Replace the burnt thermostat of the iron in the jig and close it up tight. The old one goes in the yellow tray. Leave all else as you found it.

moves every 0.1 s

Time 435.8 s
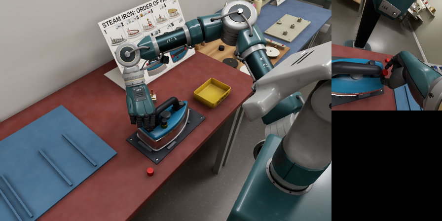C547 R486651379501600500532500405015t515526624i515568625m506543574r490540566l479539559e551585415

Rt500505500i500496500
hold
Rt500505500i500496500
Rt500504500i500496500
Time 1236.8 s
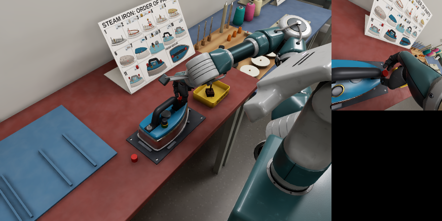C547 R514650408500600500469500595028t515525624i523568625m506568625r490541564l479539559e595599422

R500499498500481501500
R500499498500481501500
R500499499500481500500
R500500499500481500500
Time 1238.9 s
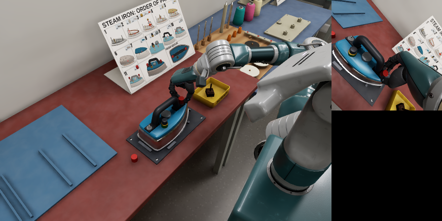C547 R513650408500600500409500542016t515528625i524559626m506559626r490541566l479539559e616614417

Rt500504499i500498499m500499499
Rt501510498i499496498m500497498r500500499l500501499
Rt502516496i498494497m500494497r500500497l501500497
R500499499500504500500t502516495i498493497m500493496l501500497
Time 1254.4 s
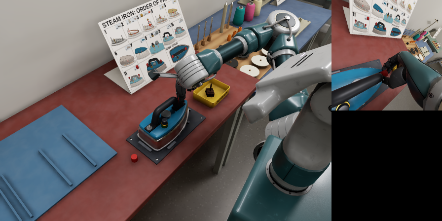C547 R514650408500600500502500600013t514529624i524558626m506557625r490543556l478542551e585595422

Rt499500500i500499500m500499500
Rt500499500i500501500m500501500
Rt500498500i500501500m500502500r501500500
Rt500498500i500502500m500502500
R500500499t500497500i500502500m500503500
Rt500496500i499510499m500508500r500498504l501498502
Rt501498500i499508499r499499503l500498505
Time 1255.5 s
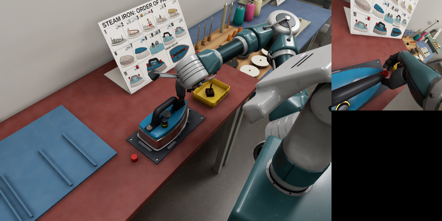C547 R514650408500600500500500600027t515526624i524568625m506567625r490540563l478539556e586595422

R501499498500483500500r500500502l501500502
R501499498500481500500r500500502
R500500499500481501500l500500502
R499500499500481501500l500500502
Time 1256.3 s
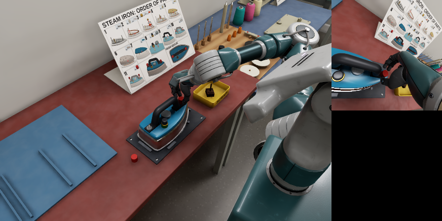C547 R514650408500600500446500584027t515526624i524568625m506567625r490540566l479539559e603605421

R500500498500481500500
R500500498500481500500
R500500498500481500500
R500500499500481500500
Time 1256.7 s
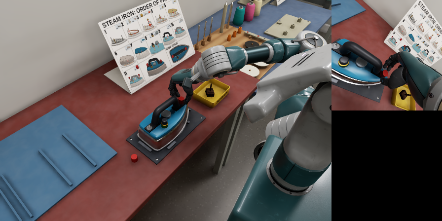C547 R514650408501600500425500566027t515526624i524568625m506567625r490540566l479539560e611610419

R500499499500481501500
R500499499500481501500
R500499499500485500500
R500500499500493500500
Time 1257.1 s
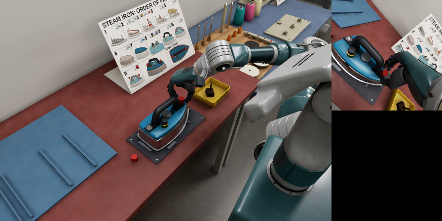C547 R514650408500600500410500543027t515526624i524568625m506567625r490540566l479539560e615614417

hold
hold
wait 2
Rt500503500i500498500m501497500
Rt500505500i500496500m501495500
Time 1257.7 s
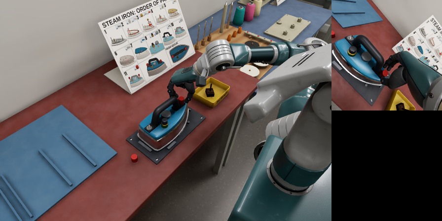C547 R514650408500600500409500542026t515526624i523568625m506567625r490540566l479539560e616614416

Rt500505500m500495500
Rt500502500i500496500m500494500
Rt500499500i500496500m500495500
Ri500496501m500494500
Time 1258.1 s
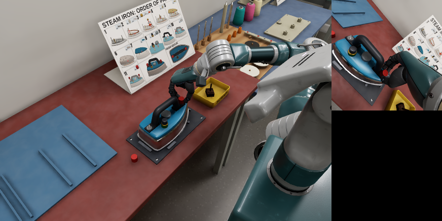C547 R514650408500600500409500542017t515529625i524562625m507560626r490540566l479539560e616614416

Ri500496501m500494500
Ri500495500m500499500
R500499498500501500500i500493499
R501500498500508500500t500504499i500497499m500496498
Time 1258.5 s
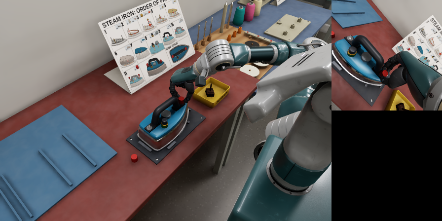C547 R513650408500600500410500543016t515527625i524558626m507558626r490540566l479539560e616614417

R501500498501515500500t501510498i499496498m499493497r500500498l500500499
R500499498501519500500t502513497i498494498m499491497r500500497l501500497
R500499499500519500500t502514496i498493497m499491496r500500497
R500499499500519500500t502512497m500492497r500500497l501501497e488487504
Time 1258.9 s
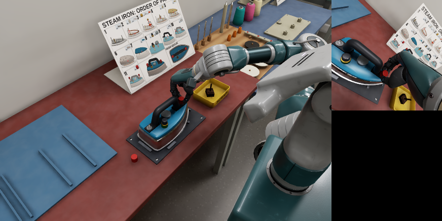C547 R513651408500600500423500564012t514529624i524557626m506556626r490540563l479539557e611611418

R500499499500519500500i499494498m500493497r500500497
R500499499500519500500r500500497l500500498
R500499498500519500500r500500497l500500498
R501499498500519499500t502514496l500500498
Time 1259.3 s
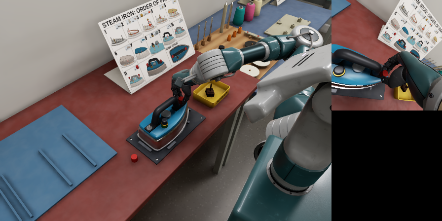C547 R514650408500600500445500583012t514529624i524557626m506556626r490540560l479540554e604605420

R501499498500519499500t502513497r500501497l500501498
R500499499500519500500t502514496i499493497m499492496l500501498
R500499499500519500500t502512497i499494498m499493497
R500499499500519500500t502514496i498494498m500492496r500501499l500501499e480486501
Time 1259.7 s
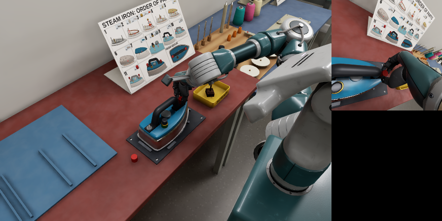C547 R514651408500600500470500596012t514529624i524557625m506556626r490541557l479541552e596600422

R500499498500519500500t502513497m500493497l500501499
R500499498500519500500t503514496r499501499
R500499498500518499500t503516495i499492497m499491496r499501499
R500499498500511499500
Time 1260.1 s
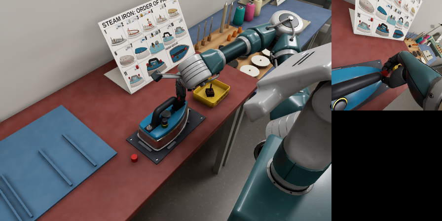C547 R514651408500600500498500600012t514530624i524557626m506556626r490542556l478542551e587595422

R500499498500504500500
hold
Rt503514496i498493498m500492496
Rt502508498i498496499m500495498
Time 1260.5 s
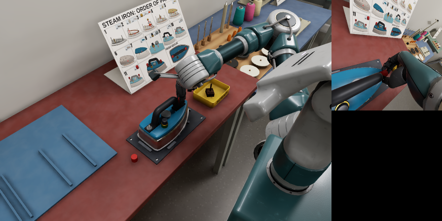C547 R514651408500600500502500600011t514530624i524557626m506556626r490543556l478542551e586595422

R499499499t500503499i500498499m500498499
Rt500499500i500500499m499500500
Ri500501500m500501500
Rt500499500i500502500m500502500
Rt500498500i500503500m500503500
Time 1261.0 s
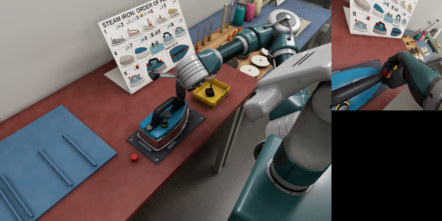C547 R514650408500600500502500600016t514528624i524559626m506557626r490543556l478542551e585595422

Rt501495500i500507500m500507500r500499501l500499501
Rt501494500i500509500m500512499r501497503
Rt501497500m500509499r500498506l501498505
Rm500504499l501499503
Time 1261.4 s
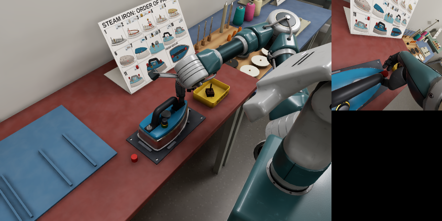C547 R514650408500600500502500600030t514523624i524567625m506568625r490540559l478540553e585595422

R501499498500499500500r500500503l501499505
R500499498500492500500i499500500m500499500r500500502l500499504
R500499498500485500500r500500502l500499504
R501499499501482500500t500502500r500500502l500500502
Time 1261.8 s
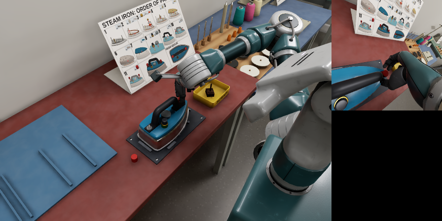C547 R514650408500600499490501600031t515522624i524568625m506568625r490540563l478539559e589596422

R500500499501481500500t500503500r500500502
R499500499500481500500r500500502
R499499499500481500500
R500499498500481501500
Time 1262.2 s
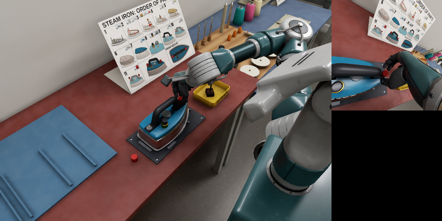C547 R513650408501600500462500593028t515525624i523568625m506568625r490540566l479539559e597601422

R501499498500481501500
R501500498500481500500
R500499499500481500500
R499499499500481500500
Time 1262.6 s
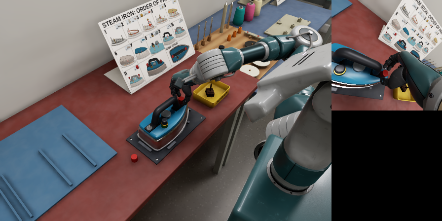C547 R514650408500600500437500578028t515525624i523568625m506568625r490540566l479539559e606607420

R500500498500481501500
R500500498500481501500
R501499499500481500500
R500499499500481500500
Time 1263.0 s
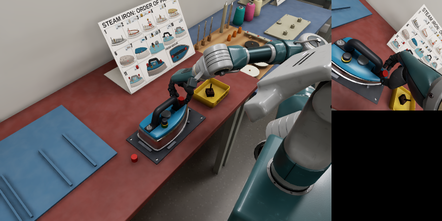C547 R514650408500600500418500557028t515525624i523568625m506568625r490540566l479539559e613612418

R500499499500482500500
R500499498500489500500
hold
hold
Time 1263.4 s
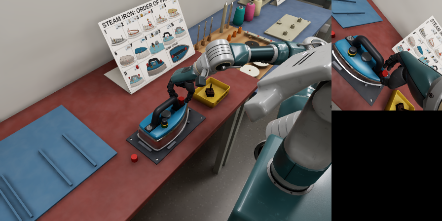C547 R513650408500600500409500542028t515525624i523568625m506568625r490540566l479539559e615614417

hold
Rt500505500i500495500m500495500
hold
Rt500505500i500495500m500495500
Rt500499500i500495500m500495500
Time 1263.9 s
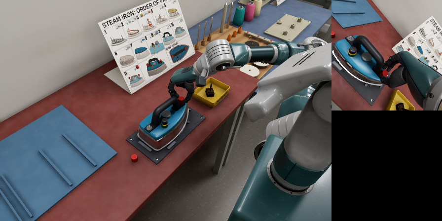C547 R513650408500600500409500542020t515528625i523563625m506563625r490540566l479539559e616614417

Ri500495500m500495500
Ri500495500m500495500
R500500499i500495500m500495500
Ri500494500m500495500
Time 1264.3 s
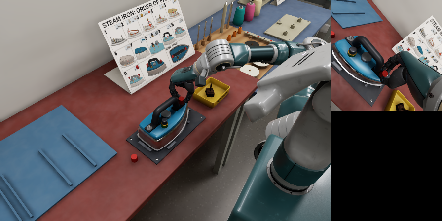C547 R513650408500600500409500542016t515526625i524558626m506558626r490540566l479539559e615614417

R501500499500504500500t500506499i500498499m500499499
R501500498500512500500t501513497i499496498m500497498r500501498l500500498
R501500498500517500500t501518495i498494497m500494496r500500497l501500497
R500500499500519500500t502516495i498492497r500500497
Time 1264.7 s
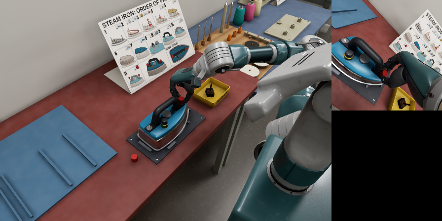C547 R513650408500600500417500555013t514529624i524557626m506558625r490540564l479539558e613612418

R500500499500519500500t503516496i498491497m500491496r500500497l501501497e489488504
R500499499500519500500r500500497
R501499499500519500500r500500497l500500498
R501500499501519499500r500501497l500500498
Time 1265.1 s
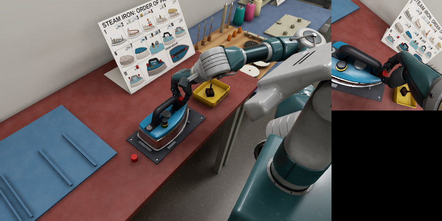C547 R514650408499600499436500577013t515529624i524556626m507557625r490540560l479540555e607607420

R500500499501519499500
R500500499500519500500r500501497l500501498
R500500498500519500500
R500500498500519500500e481486502
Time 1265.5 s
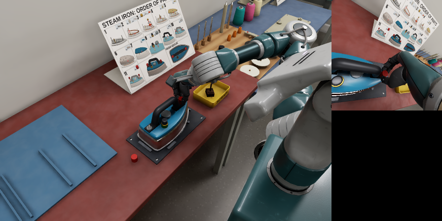C547 R514650408500600500460500592013t515529624i524556625m507557625r490541557l479541552e599602422

R500500498500519500500t503517495i498493497r500501499l500501499
R501500498500519500500
R501500498500519499500
R501499498500519499500
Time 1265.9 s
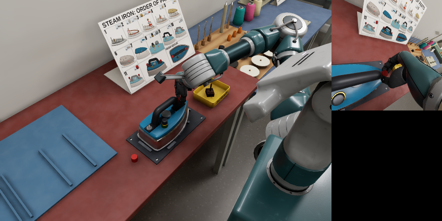C547 R514650408500600500488500599013t515529624i523557625m507557625r490542556l478542551e590597422

R500499498500515500500
R500500498500507500500
hold
hold
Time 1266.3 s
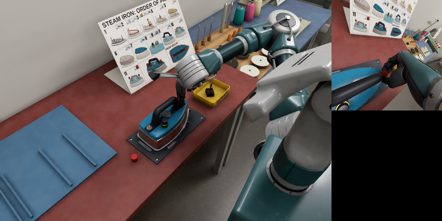C547 R514650408500600500502500600013t515529624i523557625m507557625r490542556l478542551e586595422

Rt501508498i500496499m499495498
Rt499500500i500499500m500499500
Rt500499500i500501500m500501500
Rt500498500i499502500m500502500
Rt501498500i499502500
Rt501498500i500503500m500502500
R501499499t500495500i500509500m500509500r500500503l500499501
Rt500496500r500499504l500498505
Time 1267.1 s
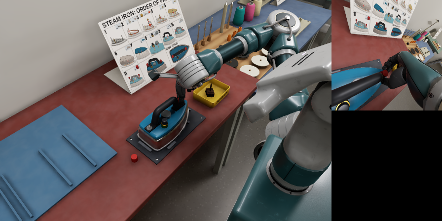C547 R514650408500600500501500600023t515525625i523563626m507563626r490542557l478541551e586595422

Rt500498500i500505500r500497504l500499504
Rt500501500m500501500r500499505
R500500499500496500500t500503500r500500504l500500502
R500500499500488500500r500501503
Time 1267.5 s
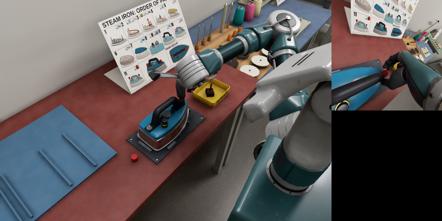C547 R514650408500600500499500600029t515524625i523568626m507568626r490540563l478540556e586595422

R500499499500483500500r500500502
R500499498501481500500r500500502l500500502
R499499498501481501500
R499500498500481501500l501499502
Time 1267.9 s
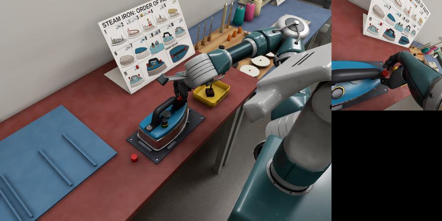C547 R514650408500600500472500596027t515526625i523568626m507568626r490540566l478540558e594600422

R500500498500481500500
R500500499500481500500
R500499498500481500500
R500499498500481500500
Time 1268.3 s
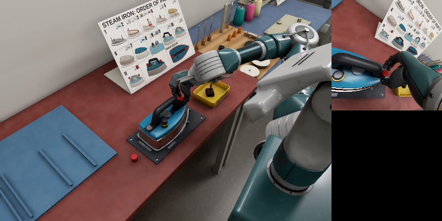C547 R514650408501600500446500584027t515526625i523568626m507568626r490540566l479539559e603605421

R500500499500481500500
R500500499500481501500
R500499499500481501500
R500499499500481500500
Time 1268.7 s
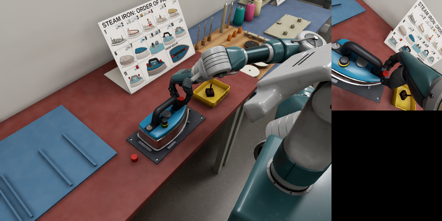C547 R513650408500600500424500565027t515526625i523568626m507568626r490540566l479539559e611610419

R500500498500481500500
R500500498500482500500
R501499499500486500500
R500499499500493501500
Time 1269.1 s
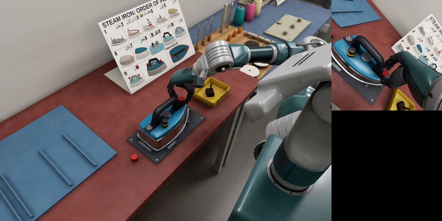C547 R513650408501600500410500544027t515526625i523568626m507568626r490540566l479539559e615614417

hold
R500500498500500500500
hold
Rt500505500i500494500m500494500
hold
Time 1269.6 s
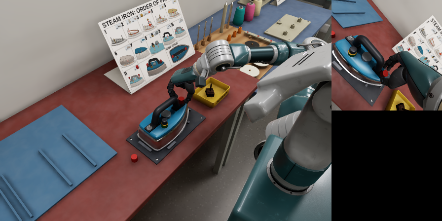C547 R513651408500600500409500542025t515527625i523566626m507567626r490540566l479539559e616614417

Rt500505500i500493500m500494500
Rt500500499i500493500m500494500
R500499499t500499500i500493500m500494500
Ri500498499m500494499
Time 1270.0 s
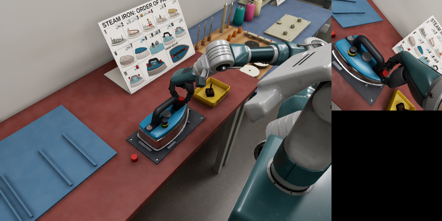C547 R513650408500600500409500542016t515528625i524559627m507559626r490540566l479539559e616614417

R501499499500504500500
R501500498500512500500t501508498i499494498
R501500498500517500500t501513497i499491498m499495497r500500497l500500498
R501499498500519500500t501513497i499491498m499493497l501500497
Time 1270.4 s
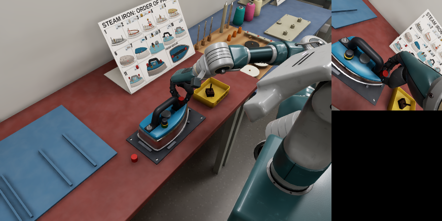C547 R513650408500600500417500555013t514529624i524557626m507557626r490540565l479539559e613613418

R500499498500519500500t502511497r500500497e488487504
R500499499500519499500t503511497r500500497l501501497
R501499499500519499500t503513496i498491497m499493496
R500500498501519500500t503515496m499492496r500500497l500500498
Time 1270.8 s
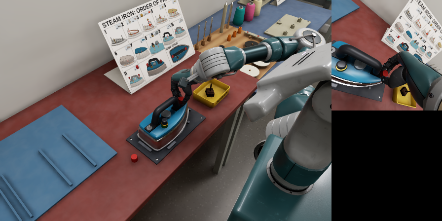C547 R513650408500600499436501577012t514529624i525557626m506556626r491540561l479540555e607607420

R500500498501519500500t502511497i498492497m500495497r499500497l500500498
R500499499500519499500l500500498
R500499499500519499500t503513497m500494498r500501497l500501498
R501499499500519500500t503512497m500495498r500501498e482487502
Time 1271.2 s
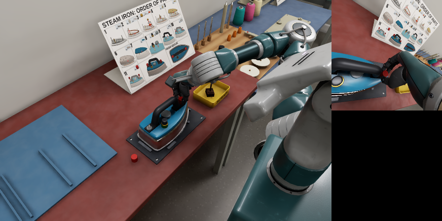C547 R514651408500600500460500592013t514529624i525556626m506556625r490540558l479540552e598602422

R501499499500519500500t503513496m500494497l500501499
R500499498500519500500t503512497m500495497r500501499l500501499
R500499498500519500500m499495498
R500499498500519500500r500501499
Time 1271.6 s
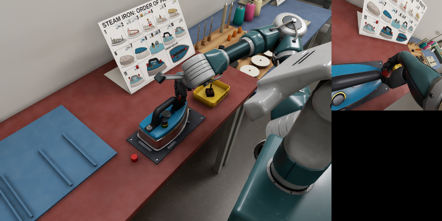C547 R514651408500600500488500599013t514529624i525556626m507557625r490542556l478541551e590597422

R500499498500515499500t504514496i497491496m499494497r499501499
Rt504516496m500493497
Ri497490496
R500499498500500500500m500493497r500501500
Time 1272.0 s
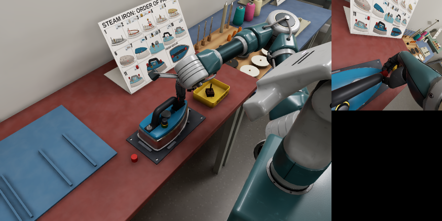C547 R514651408500600500502500600012t515529624i524557626m506556625r490542556l478542551e585595423

Rt503511497i498491497m500495498
hold
Rt501506499i499495499m500498499
Rt500501500i500500499m500499500r500499500
Rt500499500i500501500m500501500
Rt500499500i500501500m500501500
Rt500498500i500502500m500502500
Rt500497500i500502500m500503500
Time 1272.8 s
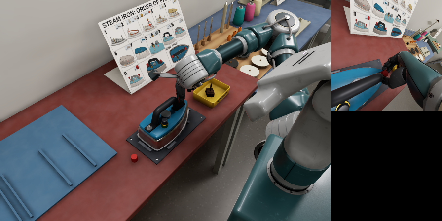C547 R514650408500600500502500600017t514527625i524559626m507559626r490542556l478542551e585595423

Rt501494500i499510499m500511499r500500503l500500502
Rt501496500i500508500r500499504l500499503
Rm500506500r500497504l501498506
Rt501499500i500501500m500501500r500499505
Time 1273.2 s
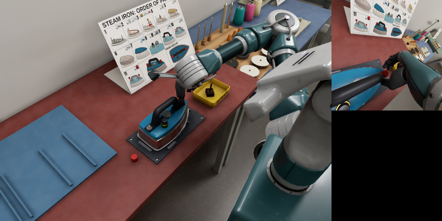C547 R514650408500600500502500600031t514523625i524568626m507569625r490541560l478540555e585595423

R500500499500496500500m500499500r500500504l500500503
R500500499500488500500r500501503l500500502
R500499499500483501500r500500502l500500502
R501499499500481501500r500500502
